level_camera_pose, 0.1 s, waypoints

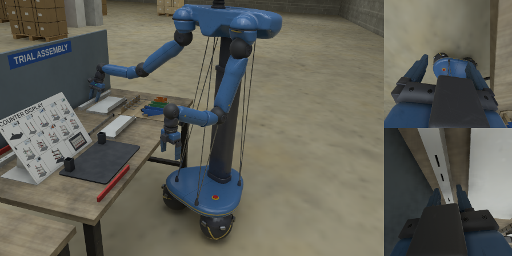R -662 764 2054, -28 94 -18, 93 23 -28, 41. L -73 762 1325, 0 100 0, -70 0 71, 94. Base. Camera 1537, 2 42 91, 100 -4 0
R334691764472594482593523472041 L482691581500600500430500571094 B500500500

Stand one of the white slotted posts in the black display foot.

R334694763471594482593523472041 L482690581 B501500500
